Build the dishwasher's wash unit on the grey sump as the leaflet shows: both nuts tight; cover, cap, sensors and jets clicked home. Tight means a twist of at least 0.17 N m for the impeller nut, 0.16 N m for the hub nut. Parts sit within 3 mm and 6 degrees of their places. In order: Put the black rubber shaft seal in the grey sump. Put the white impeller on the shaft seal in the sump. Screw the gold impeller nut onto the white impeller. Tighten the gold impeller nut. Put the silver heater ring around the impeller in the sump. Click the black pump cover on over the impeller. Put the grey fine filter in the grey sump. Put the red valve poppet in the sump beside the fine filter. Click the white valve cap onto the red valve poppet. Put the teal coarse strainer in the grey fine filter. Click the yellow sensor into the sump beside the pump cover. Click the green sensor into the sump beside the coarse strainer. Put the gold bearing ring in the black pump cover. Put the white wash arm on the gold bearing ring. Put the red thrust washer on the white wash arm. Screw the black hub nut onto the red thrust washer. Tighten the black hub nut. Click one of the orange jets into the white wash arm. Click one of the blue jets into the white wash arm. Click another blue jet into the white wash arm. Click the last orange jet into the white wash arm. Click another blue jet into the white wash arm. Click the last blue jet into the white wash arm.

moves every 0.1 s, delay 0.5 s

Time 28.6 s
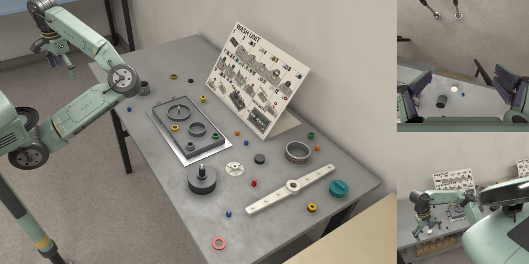C544 R373661502500600500427500568120e440642459

hold
R500497500
R500490500e500491500
R500482500e500482500
R500477500e500477500
R500475500e499476500
R500477500e499478500
R500481500e500481500
R500489500e502486500
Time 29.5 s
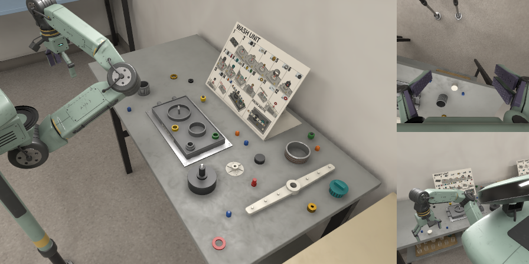C544 R373657502500600500427500568120e440640459

hold
R500500500
hold
hold
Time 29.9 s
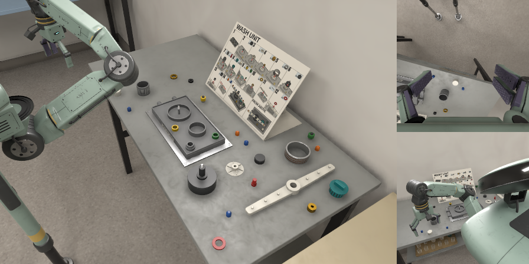C544 R373647502500600500427500568120e440630459

hold
B502498497
B509492489
B519484477
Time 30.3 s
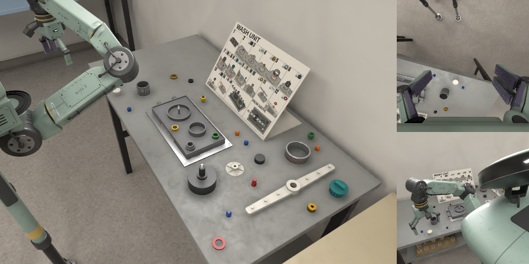C544 R373646502500600500427500568120e440627459

B529475465
B537468455
B541464450
B541463448
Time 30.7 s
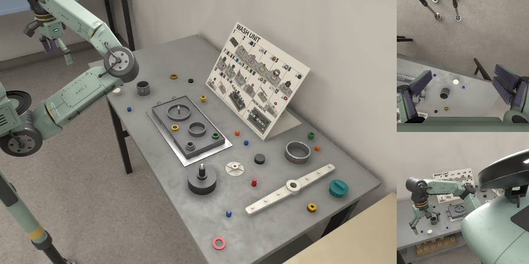C544 R374645502500600500427500569120e441627459

B540463450
B534469457
B527476466
B518484477
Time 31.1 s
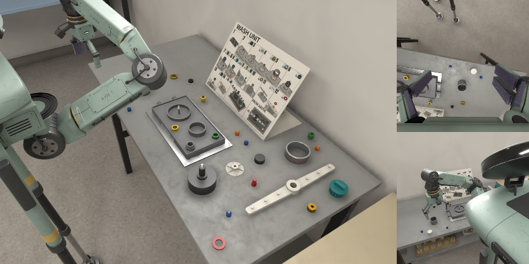C544 R406645497500600500436500577120e463627448

B508494490
hold
hold
hold
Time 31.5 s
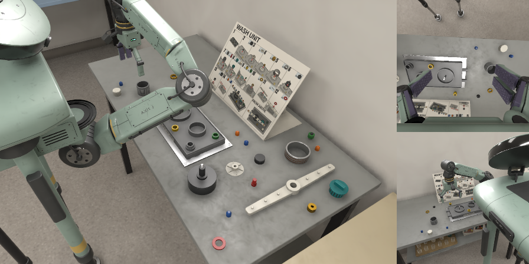C544 R446646485499600500447500585120e496627429

hold
hold
hold
R503497504500501500500e498494499
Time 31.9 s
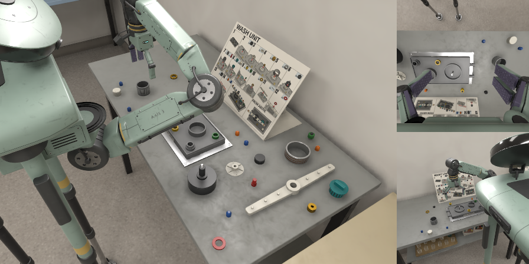C544 R452645483500600500450500586120e504627422

R506497511500502500460e496488497
R512507522500502500460e494484495
R518519532500503500460e497494502
R523526539501505500460e499506514
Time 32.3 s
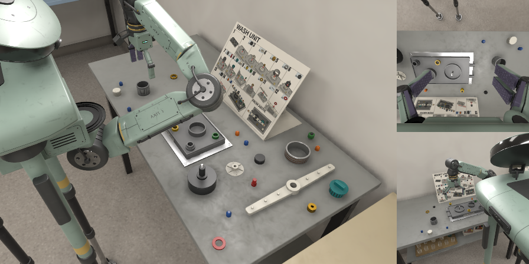C544 R452645483500600500450500586120e504627422

R524528542501505500460
R525529543501505500460
R525529543501505500460
R524528542501504499460
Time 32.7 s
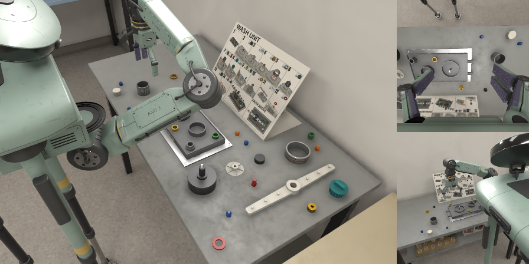C544 R456647490500600499452501588111e503622421

R524528542501504499500
R524529542501505499500
R524529543501505499500
R524529543501505500500
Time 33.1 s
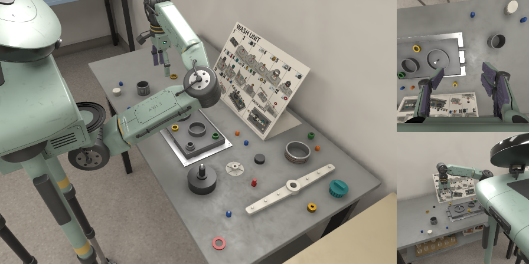C544 R467659508499600499459501591075e502627429

R523529542501505500500
R523531541502505499500
R521532538502504499500
R514530525501502499500
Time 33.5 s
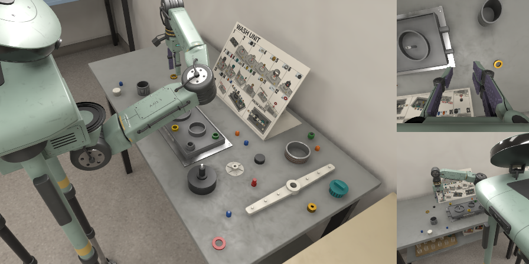C544 R477672526500600499466501594040e500633440

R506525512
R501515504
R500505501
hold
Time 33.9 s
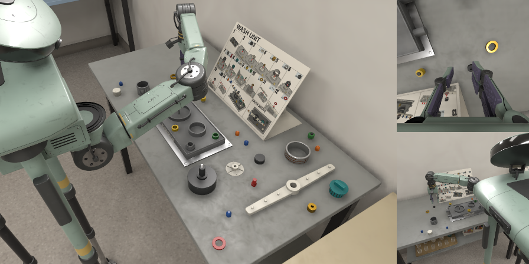C544 R488684544499600499473501596040e494639454

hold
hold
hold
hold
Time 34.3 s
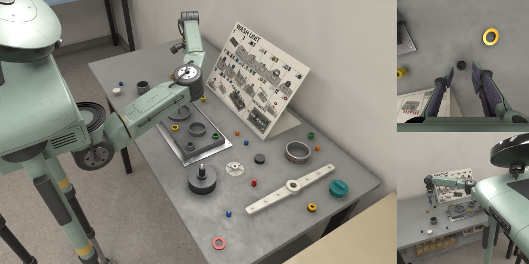C544 R490693549500600499474501596040e491644460

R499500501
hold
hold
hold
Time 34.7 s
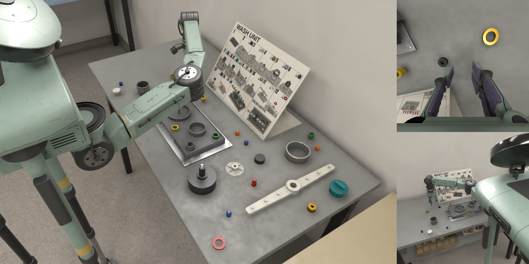C544 R490693549500600500474500596040e492644459

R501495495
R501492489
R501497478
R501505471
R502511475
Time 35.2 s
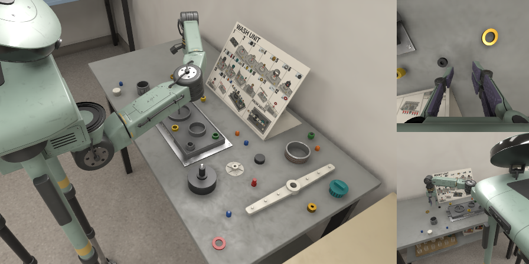C544 R490693549500600500474500596040e492644460

R501512485
R500508493
hold
R500500500
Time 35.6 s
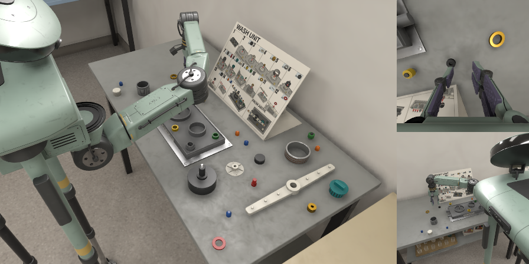C544 R490692542500600500474500596040e495643455

hold
R500502500
R501508499500501500500
R502514499
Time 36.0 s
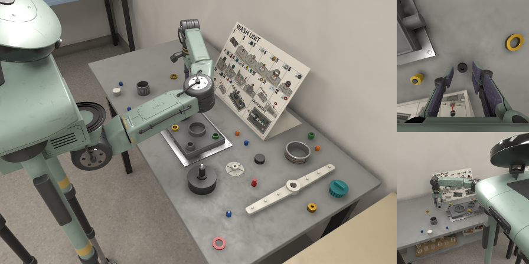C544 R491695536500600500474500596040e500645447

R501512500
R500506500
hold
hold
R500500500500500500475
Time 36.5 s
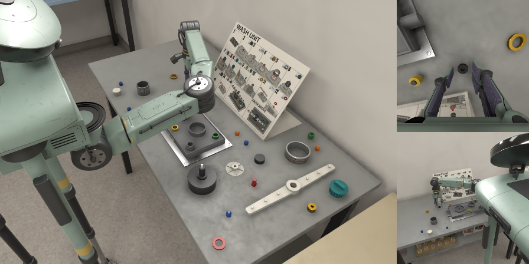C544 R491698536500600500474500597040e500646447

hold
hold
hold
hold
hold
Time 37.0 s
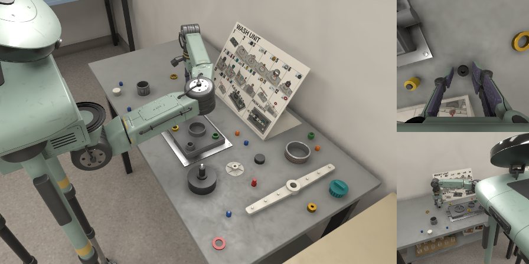C544 R491700536500600500474500597040e501647446

hold
hold
R500498500
R500491500
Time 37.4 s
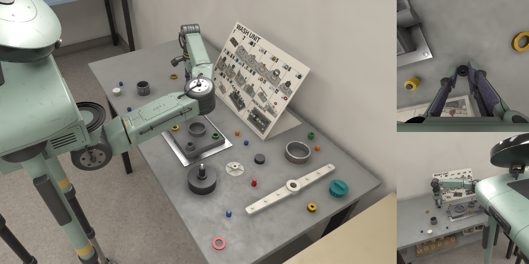C544 R491700536500600500474500597023e501647447

R500483500
R500480500
R500482500
R500489500
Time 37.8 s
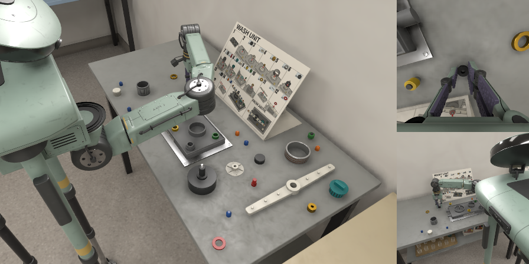C544 R491700536500600500474500597022e501647447

hold
hold
hold
R499493495
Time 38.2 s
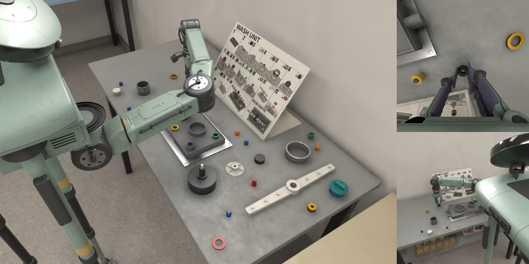C544 R491694536500600500474500597022e500644447

R498486488
R495483473
R492484460
R490485453
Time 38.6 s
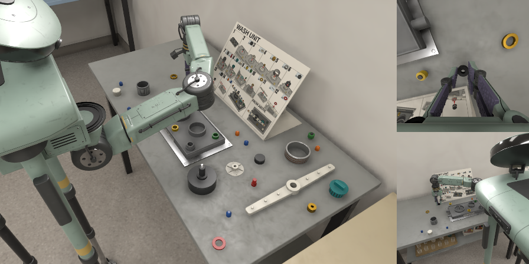C544 R491691536500600500474500597022e500643447

R490484451
R490484452e508486458
R490484451e504479455
R489485451e502483455
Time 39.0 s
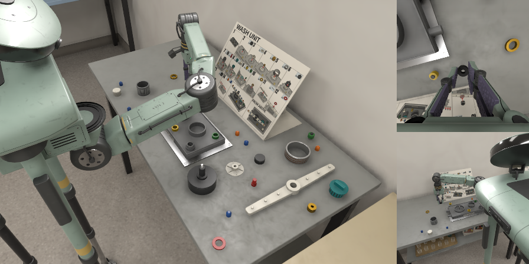C544 R490686528501600501474500597022e502640441

R489486451
R491494457
R493503465
R496512478
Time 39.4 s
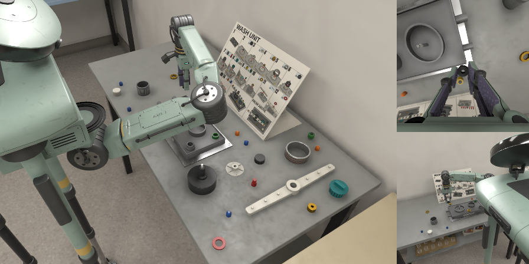C544 R485679507501600501474499597022e507636423

R498517490
R499513497
R500506500
hold
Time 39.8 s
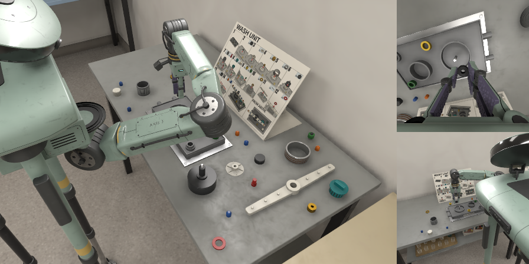C544 R481675487501600501474499597022e508631404

hold
hold
R499504500500500501500
R499507500499499501500
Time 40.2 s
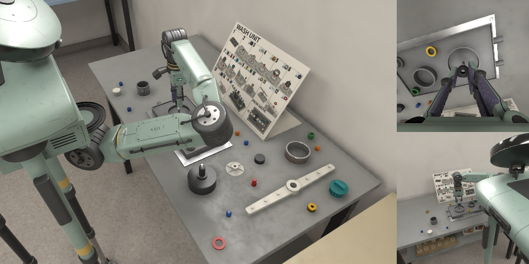C544 R480680483500600500474500597022e508634399

R500506501
R500503501
R500503500
R500504500
R500503500
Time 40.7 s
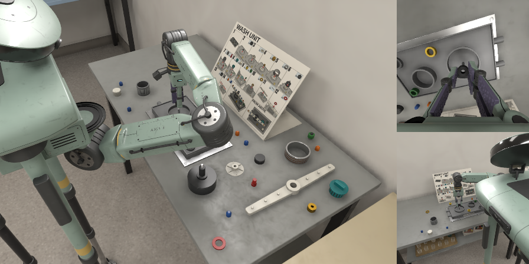C544 R480682483499600500474500597022e509635399

hold
hold
R500509500
R500518500
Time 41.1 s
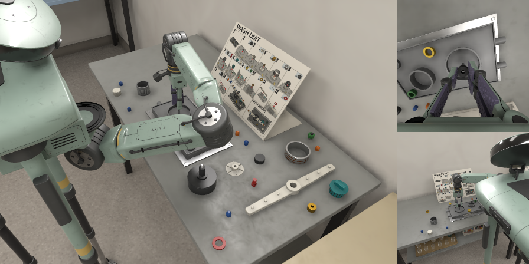C544 R480683483499600499474501596022e509636399

R500520500501500499500
R500518500
R500511500
hold
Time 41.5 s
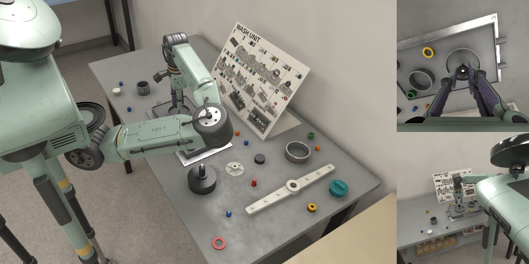C544 R480685483499600499474501596022e509637399

R500500500
hold
R500500500500500500515
R500500500500500500510
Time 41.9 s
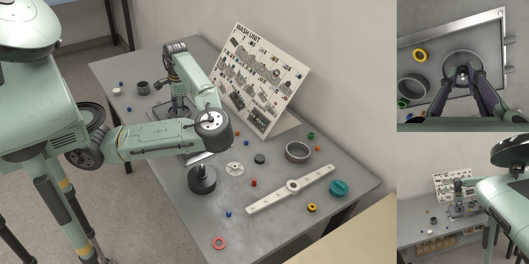C544 R480692483500600500474500596022e510640399

hold
hold
R500498500500501500500
R500489500500502500500
R501478499500503500500
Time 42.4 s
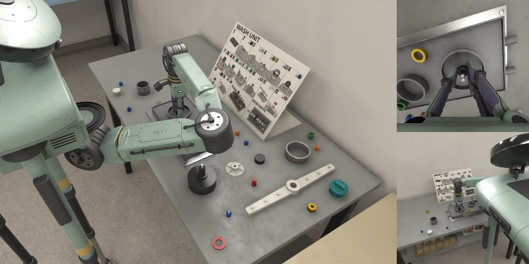C544 R480693483500600500474500596023e510640399

R503465496500506500500
R507456491500508500505
R515461481500508500500
R524472470500508500500
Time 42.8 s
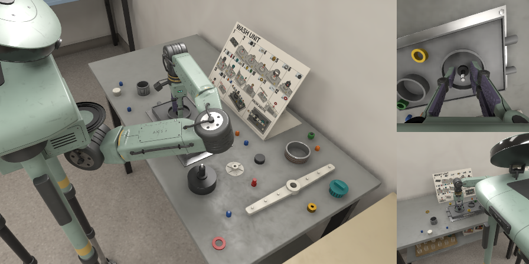C544 R480692483500600500474500597032e510640399

R530486462500509500500
R532495459499509500500e487496453
R532500459499508500500e482490453
R533500457499508500500e482497455
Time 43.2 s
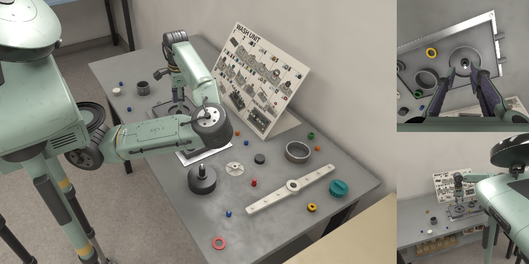C544 R482678482500600500482500598034e508633396

R533500457500508500500e484506460
R532500459500508500500e484507465
R532500459499509500500e478493467
R533501458499509500500e477491470
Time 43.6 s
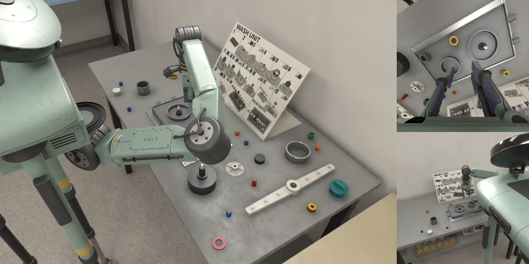C544 R494671466500600501495499600037e504631379

R533501459500508499500e481500474
R532504459500508499500
R530513462499508500500
R526525467499506500500
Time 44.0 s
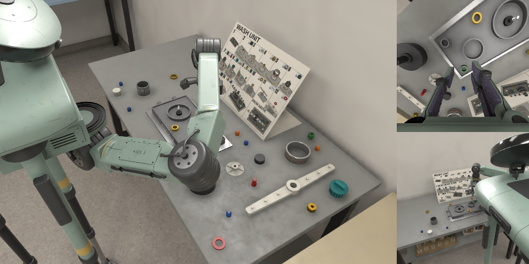C544 R508670448500600501507499600037e496632360

R517538479
R508545490
R502539498
R500527500
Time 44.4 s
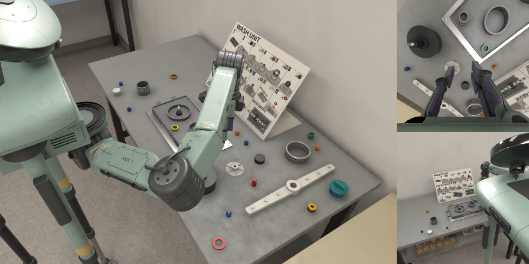C544 R522671429500600501520499598037e487632348

R500512500
R499504500
hold
hold
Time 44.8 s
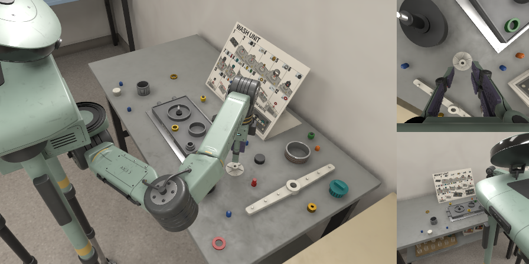C544 R530686419499600500526500597037e485641342

R500507500
R499514500
R499512500500501500500
R500505500
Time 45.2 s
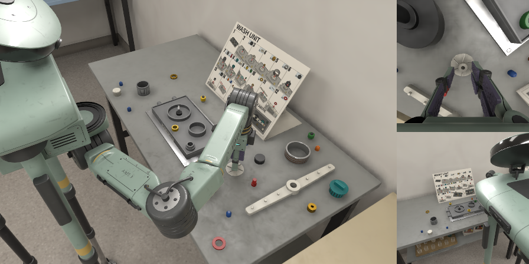C544 R530694419500600500525500597037e485644342

R500501500
R500500500500500500476
hold
hold
